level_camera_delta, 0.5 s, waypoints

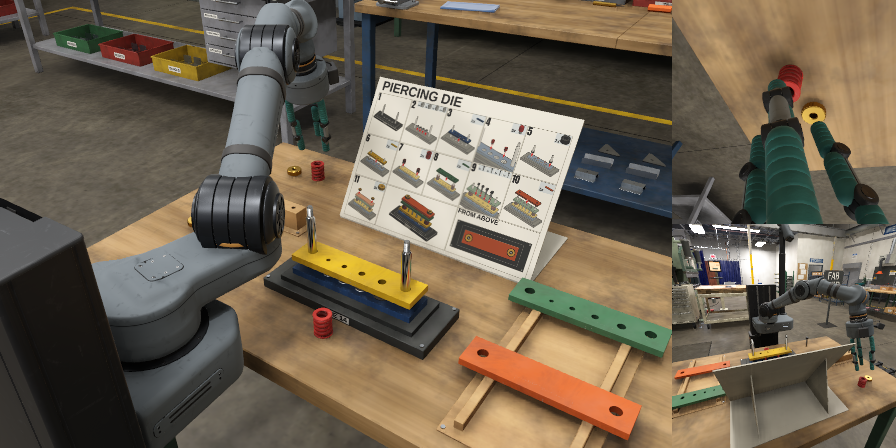R -67 579 1291, 8 95 30, -21 31 -93, 50. Base. Camera 686, -2 53 85, 100 3 0

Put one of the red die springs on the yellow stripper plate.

R498503507501505502500 B500500500
